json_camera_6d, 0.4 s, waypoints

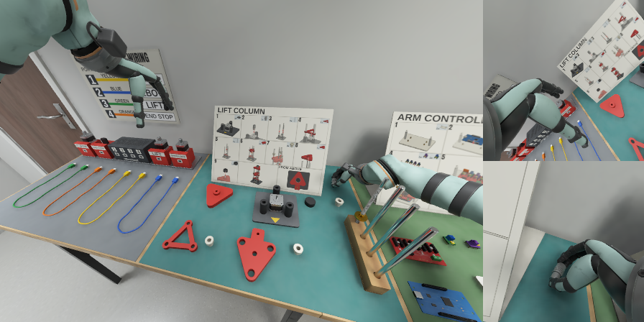R 356 76 611, -33 62 72, 48 -55 69, 30, tips 13 17 105, 20 60 105, 5 60 105. L -187 -103 352, 5 80 60, -22 59 -77, 81, tips 13 10 103, 18 -89 104, 3 -90 105. Base. Camera 464, -5 -80 -60
{"right": {"position": [0.356, 0.076, 0.611], "rotation": [-0.816, -0.567, 0.116, 0.477, -0.546, 0.688], "gripper": 0.030, "thumb": [0.013, 0.017, 0.105], "index": [0.020, 0.060, 0.105], "middle": [0.005, 0.060, 0.105]}, "left": {"position": [-0.187, -0.103, 0.352], "rotation": [0.974, 0.096, -0.203, -0.220, 0.594, -0.774], "gripper": 0.081, "thumb": [0.013, 0.010, 0.103], "index": [0.018, -0.089, 0.104], "middle": [0.003, -0.090, 0.105]}, "base": [0.000, 0.000, 0.000]}

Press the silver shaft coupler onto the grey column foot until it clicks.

{"right": {"position": [0.353, 0.046, 0.588], "rotation": [-0.822, -0.559, 0.110, 0.467, -0.551, 0.692], "gripper": 0.011, "thumb": [0.014, 0.028, 0.103], "index": [0.020, 0.054, 0.104], "middle": [0.005, 0.054, 0.103]}, "left": {"position": [-0.187, -0.103, 0.352], "rotation": [0.975, 0.095, -0.203, -0.219, 0.593, -0.775], "gripper": 0.081, "thumb": [0.013, 0.010, 0.103], "index": [0.018, -0.089, 0.104], "middle": [0.003, -0.090, 0.105]}, "base": [0.000, 0.000, 0.000]}
